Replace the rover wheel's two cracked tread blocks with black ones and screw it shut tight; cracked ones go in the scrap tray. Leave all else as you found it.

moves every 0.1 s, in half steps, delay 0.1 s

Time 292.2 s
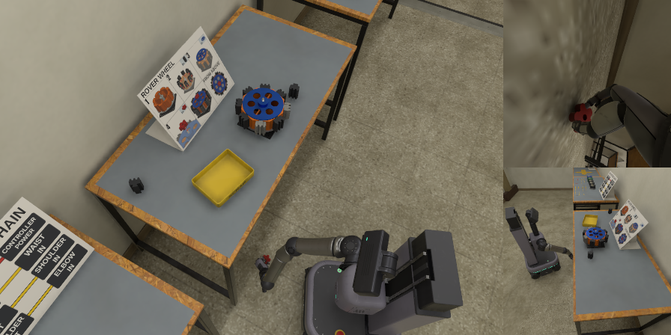C560 R526999400544569557421500561015t512521604i513559605m506538553r491536547e558930390

R499410488497494503500t502507499i501493499e483430558
R499394471491486506500t502509498i501492498e484418560
R497386455488478509500t501511498i501490498e486408553
R500384438482472511500t500513497i501488497e490410546
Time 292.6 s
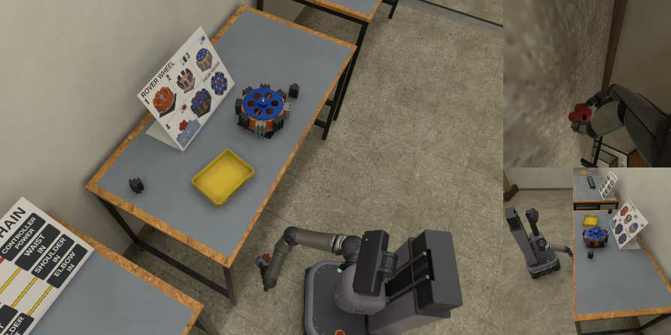C560 R526999397539573556418500557016t513520605i513560605m506538553r491536547e555919399

R500388430480468511500t501515496i502486497e498416542
R499392426478464511500t501516495i502484496
R499392426476464510500t501518495i502482495
R499392426475464508500i502482495
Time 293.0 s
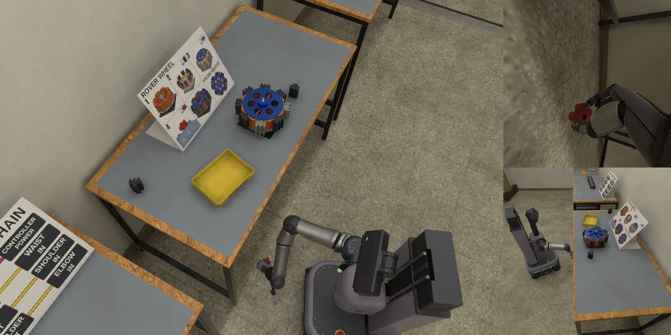C560 R525988385523582553408500539015t513521604i513560605m506538553r491536547e554903406

R499392426475464508500i503482495
R497392427475464506500e517434527
R497394427474464504500e522440530
R497394427474464504500e523444525
